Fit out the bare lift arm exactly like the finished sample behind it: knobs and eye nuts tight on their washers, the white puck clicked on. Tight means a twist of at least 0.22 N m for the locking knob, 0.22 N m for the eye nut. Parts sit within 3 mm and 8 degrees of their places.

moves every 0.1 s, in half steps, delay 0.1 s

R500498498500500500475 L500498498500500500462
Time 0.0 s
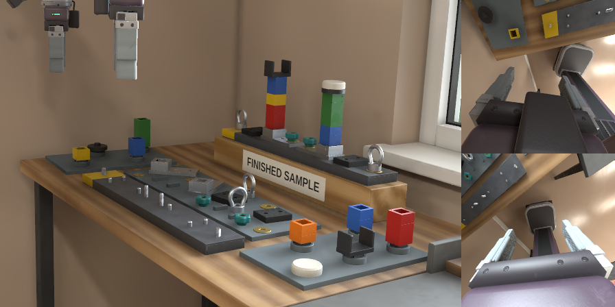C512 R460528538499600499517499401094e423420507 L408541663499600501517501401094e394429620

R506494499500498500500 L505494493500498500500
R516490502500496500500 L516490484500494498500
R540490508502492500500 L536488469500486498500
R569492514502484500500 L558490451500478500500
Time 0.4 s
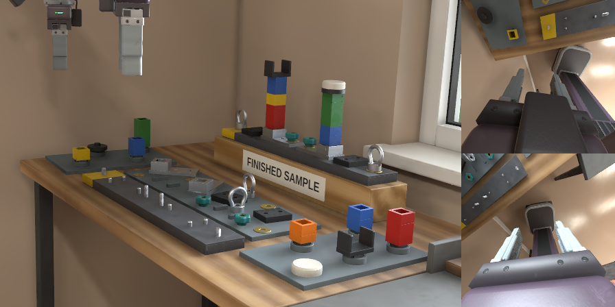C512 R463526539499600499519499402069e424420507 L411539661500600500520500402056e395429619

R585510516500482500500 L574494439500472500500
R587536518500482500500 L585496431500468500500
R571564516500484498500 L589498429500466498500
R546586510500488498500 L587498429498466498500
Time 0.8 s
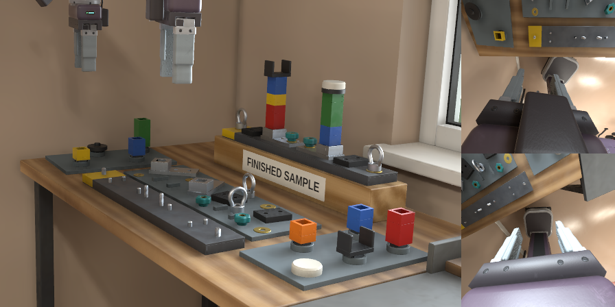C512 R481531543498600499532500405069e436428512 L428538647499600502541502409056e402426612

R523586505 L585498429498466498500
R508574501502498498500 L584498427498466498500
R502556498 L586498427498466498500
R499538496 L588498427498466498500
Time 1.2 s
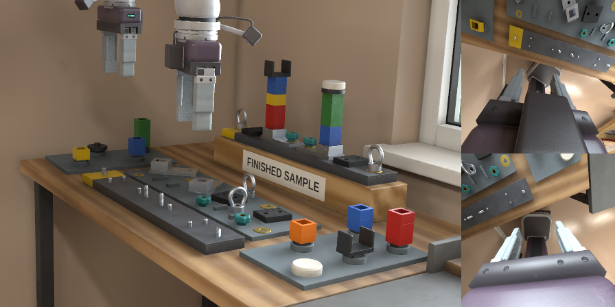C512 R486549544498600499536500407069e447440518 L448539632499600501564501423056e412427605

R498520498 L586504427498468498500
R498506498 L583512431499468496500
L570522441499472496500
L552532454498480498500
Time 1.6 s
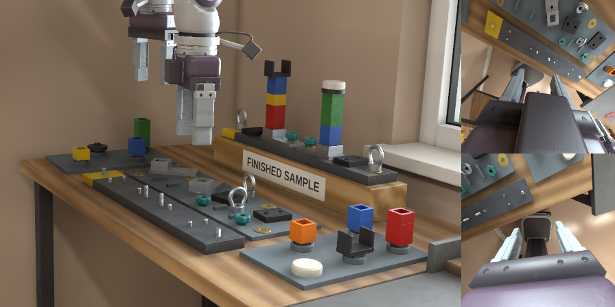C512 R486553544499600499536500407069e448443519 L466541617500600501581501441056e423430598

L532536471498488498500
L516530486500494498500
L505518493
hold
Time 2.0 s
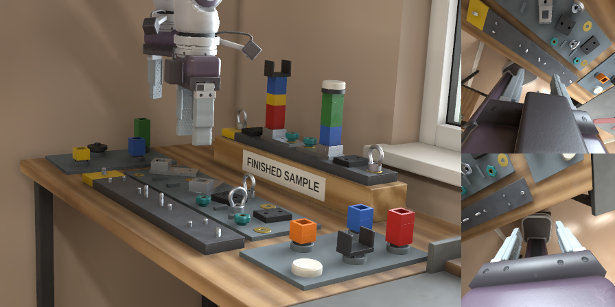C512 R486553544499600499536500407069e448443519 L473548612500600501585501448056e431436596

L498500498
hold
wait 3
R497498496 L498496498
hold
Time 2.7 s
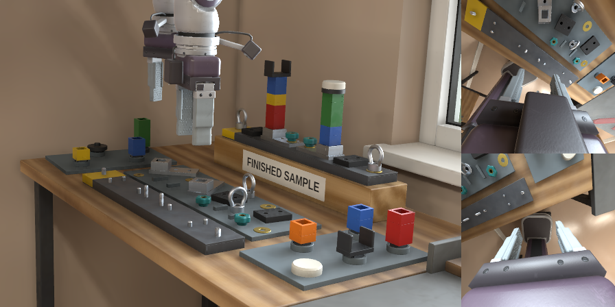C512 R486553544499600500536500407069e448443519 L473548612500600501585500448056e431437596

L497496496
hold
L498498498
B501501501
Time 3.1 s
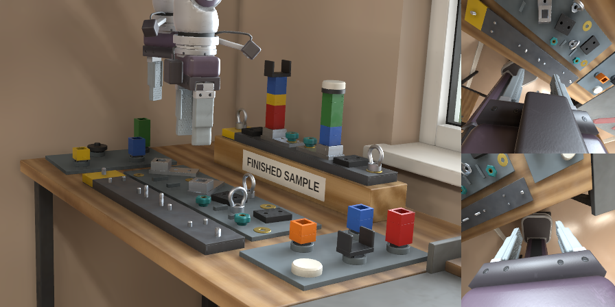C512 R486553544499600500536500407069e448443519 L473548612500600501585500448056e431437596

B507504510
R498498500 B517509524
B527515539
B536521552
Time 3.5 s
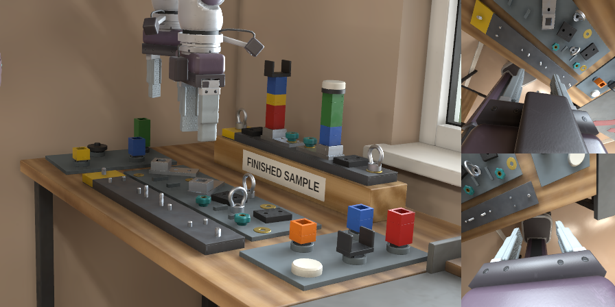C512 R489553552499600500541500409069e452443524 L472547619501600501588500452056e432437601

B542525561
B546528567
B546528568
B544527565
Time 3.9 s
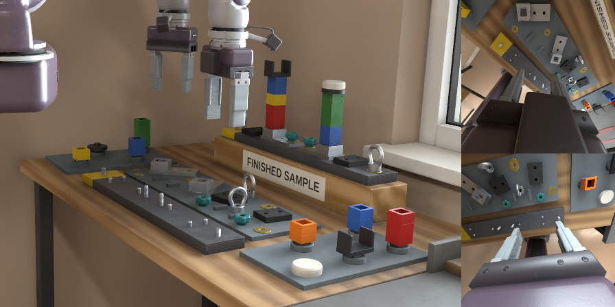C512 R499553590499600499557500418069e467443552 L470548653500600501595500470056e433437624

B539523557
B532518546
B523513533
B512507517
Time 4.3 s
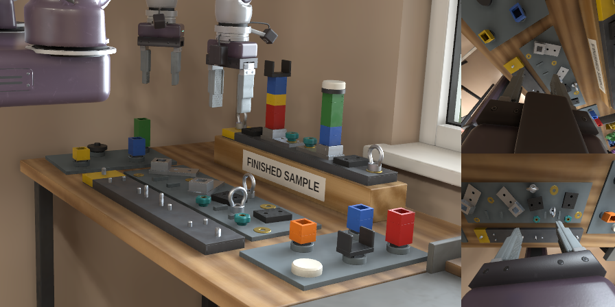C512 R501553623499600499570500428069e475442581 L462548680500600500599500486056e430436646

R499496492
hold
hold
hold
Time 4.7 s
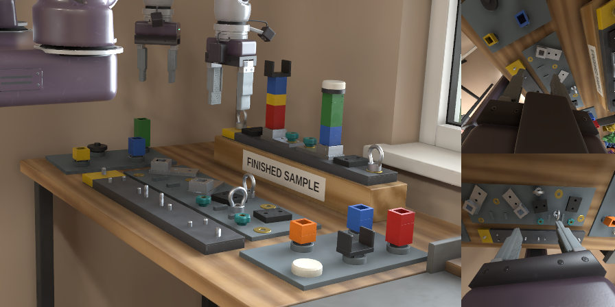C512 R500553625499600499571500430069e476442587 L460548681500600501599500487056e429436650

hold
hold
hold
hold
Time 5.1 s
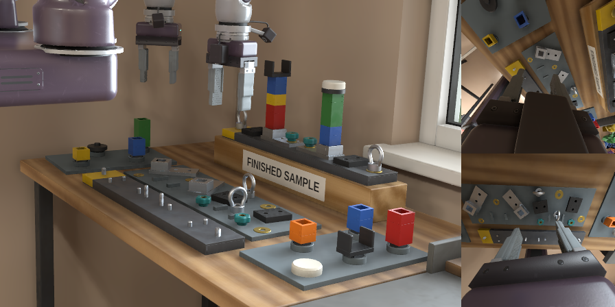C512 R501553626499600499571500430069e477443587 L461548682500600501599500487056e429437650

R499498496 L499498496
R500506498e502510502 L500506498e502510502
R500518498e502522502 L500518498e502522502
R500530498e500534500 L500530498e500532500
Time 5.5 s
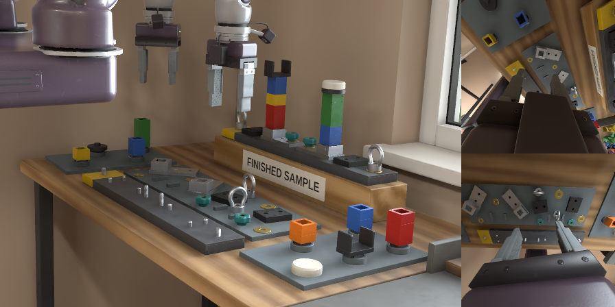C512 R501554625499600499571500430069e477443587 L461550682500600501599500487056e429437650

R500540498e500542502 L500538498e500542502
R500548498e503548504 L498548498e505548503
R498548498e503548504 L500546498e505546503
R498544498e502546502 L500544498e502546502
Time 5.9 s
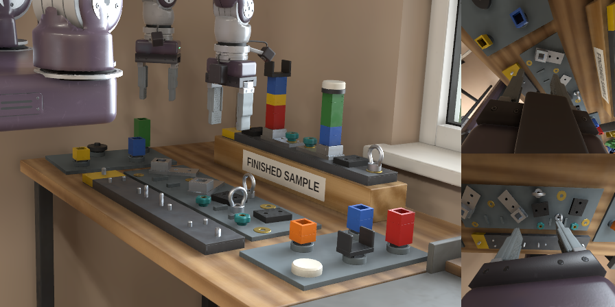C512 R501564625499600499571500430069e477452587 L461560682500600501599500487056e430446651

R499540496e502544500 L500540498e500544500
R499542496e502544500 L500542498e500544502
R499542496e502544502 L499540496e502542502
R500536498e500540500 L497536496e500540500
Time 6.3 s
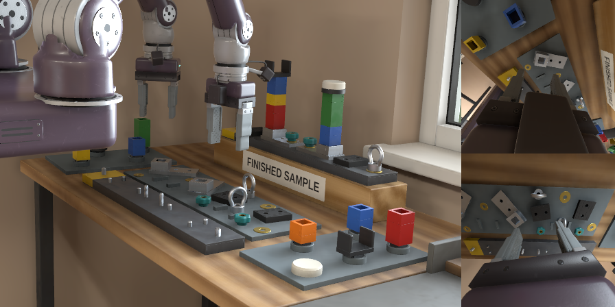C512 R501574625499600499571500430069e477462587 L461569682500600501599500487056e430456651

R500536498e500540500 L498536498e500540500
R498538498e500542500 L500538498e500542500
R498540498e500544502 L500540498e502544500
R500540498e502542502 L500540498e500542500
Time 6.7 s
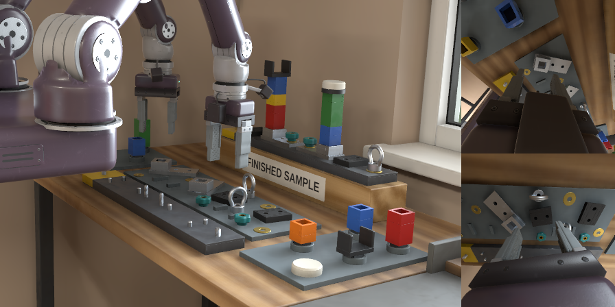C512 R501583625499600499571500430069e477471587 L461578682500600501599500487056e430465651

R500536498e502540500 L500536498e500540500
R500532498e500538498 L500532498e500538498
R500526498e497534496 L500524498e497534496
R499514496e499522496 L500512498e498520498
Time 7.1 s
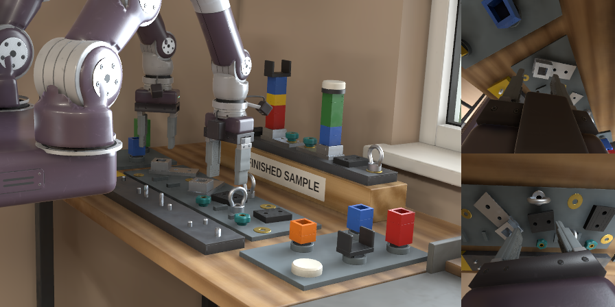C512 R501591625499600499571500430069e477480587 L461587682500600501599500487056e430474651

hold
hold
hold
hold
hold
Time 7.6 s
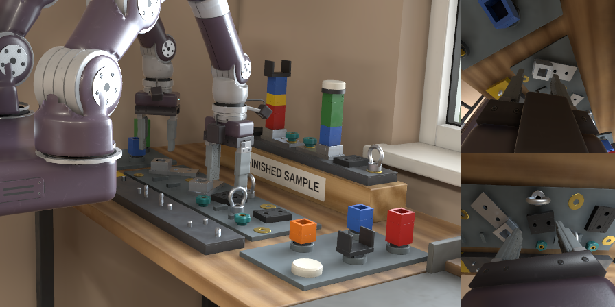C512 R501592625499600499571500430069e477482587 L461587682500600501599500487056e429476650

R503500495500502500500
R509502491
R509506491
R503512495
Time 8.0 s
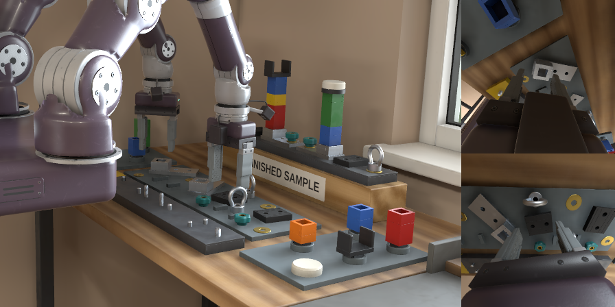C512 R502593624499600499570500429069e477482586 L461588682500600501599500487056e429476650

R500518498
R498522498
R500526498
R500524498502502498500
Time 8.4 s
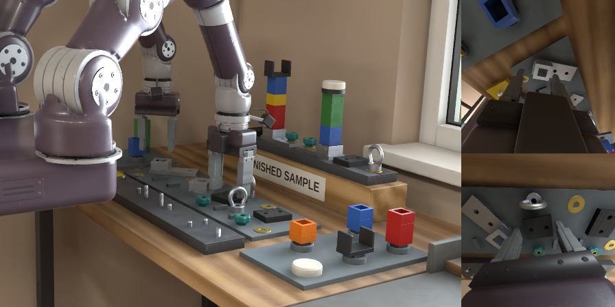C512 R502597624499600499570500429069e479485588 L461588682500600501599500487056e429476650

R500516498
R498508498500500500460
R500500498500498500460
R500498498500498500460
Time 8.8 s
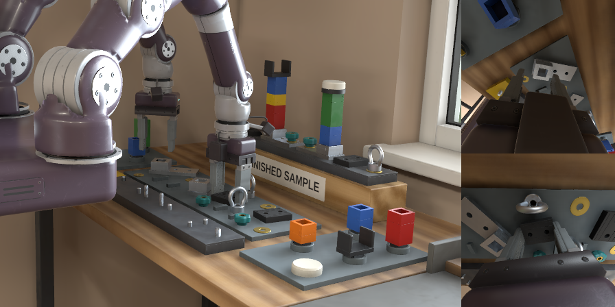C512 R502601624499600499570500429058e479487589 L461588682500600501599500487056e429476650

R500498498500500500490
R500498498500500500490
R500498498502500500490
R500496498
R498486498
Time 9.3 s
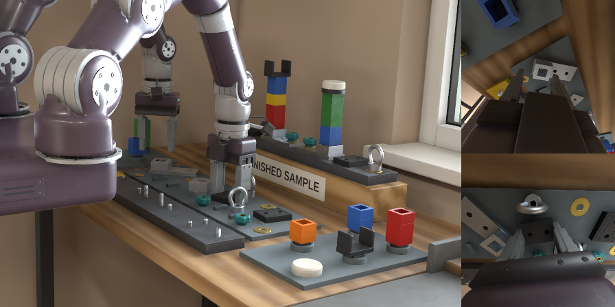C512 R502601624499600499570500429058e479487589 L461588682500600501599500487056e429476650

R498476498
R500468498
R500466498
R499478496498502500500
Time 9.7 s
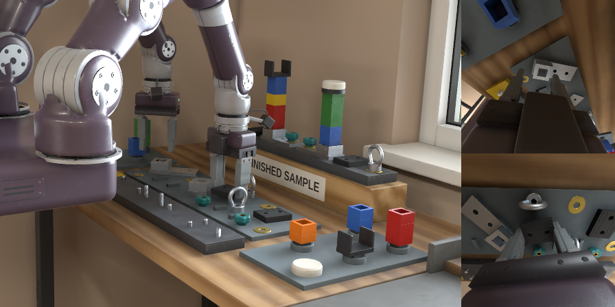C512 R502596624500600500570500429058e478484587 L461588682500600501599500487056e429476650

hold
R500498498500500500500
hold
hold
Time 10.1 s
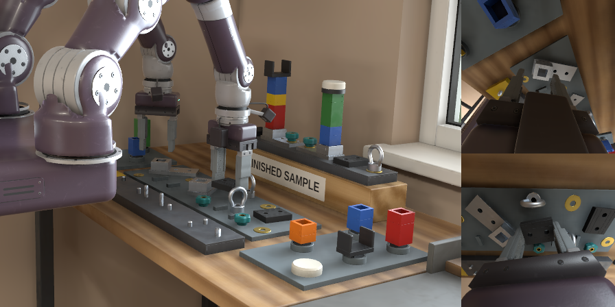C512 R502594624500600499570500429058e478483586 L461588682500600501599500487056e429476650

L507498495500502500500
L515500494
L513508494500502500500
L508514497
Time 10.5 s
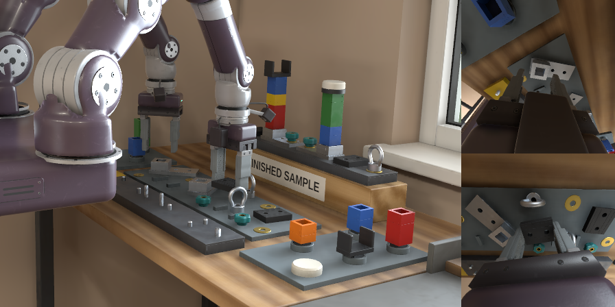C512 R502594624500600499570500429058e478483586 L463588681500600500599500486056e430477650

L502510498
hold
R498498498
hold
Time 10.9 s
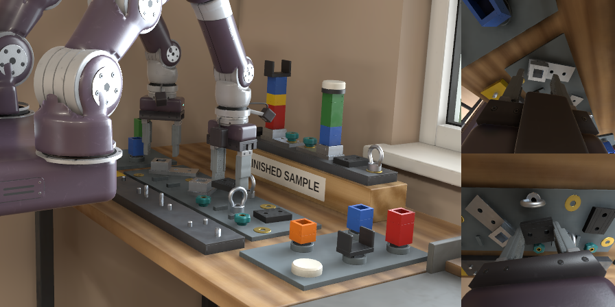C512 R502594624500600499570500429058e478483586 L464590681500600500599500486056e432478651

hold
L500506498502500500500
L500512498
L500516498
L500518498
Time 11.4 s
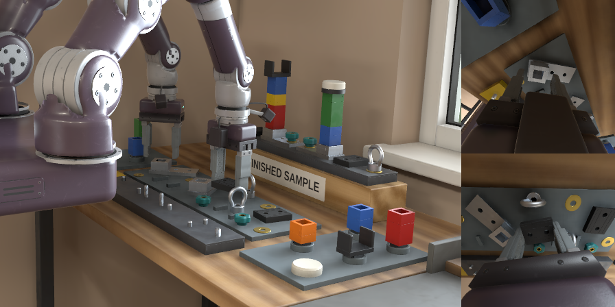C512 R502594624500600499570500429058e478483586 L464592681500600501599500486056e432479651

L500520498
L500518498
L498512498
L498504498500500500460
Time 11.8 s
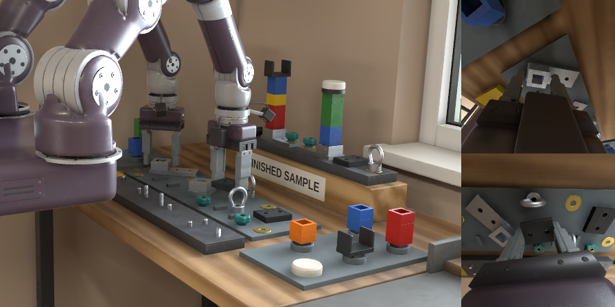C512 R502594624500600499570500429058e478483586 L464596681500600501599500486056e434482653

L500500498500500500460
L500498498500500500460
L500498498500500500490
L500498498500500500490
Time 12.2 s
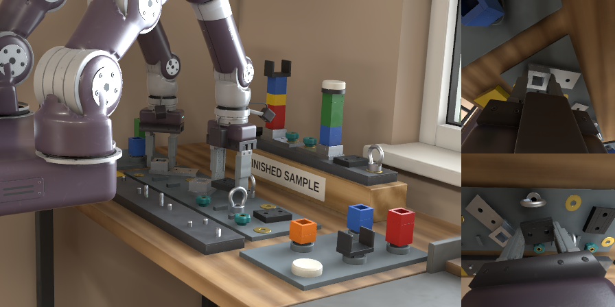C512 R502594624500600499570500429058e478483586 L464597681500600501599500486040e434483653

L500498498500500500490
L500496498
L500488498
L500474498
L500464498
L500462498502500498500
L500472498
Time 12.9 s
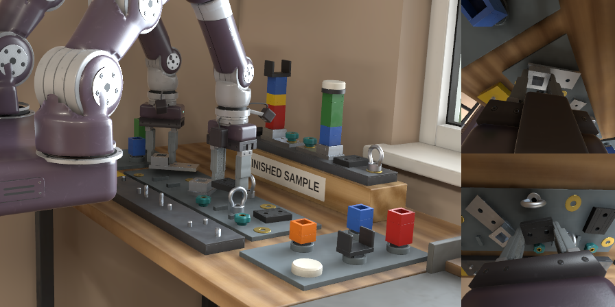C512 R502594624500600499570500429058e478483586 L464593681499600501599501486040e433480652

L500486498
hold
hold
R494488499500496500500 L498480498
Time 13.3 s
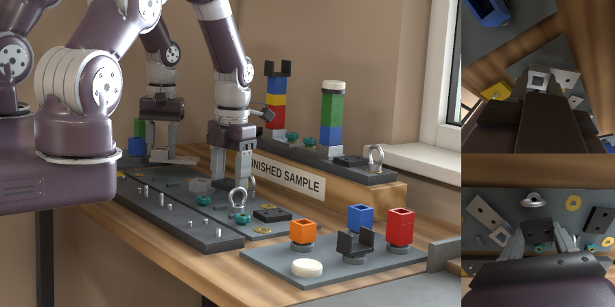C512 R502594624500600499570500429058e478483586 L464590681500600501599500486040e432478650

R484478502500490500500 L496460501
R463474509500476500500 L492436511
R442478518500464500500 L481422525500502500500
R428484522500454500500 L467426551
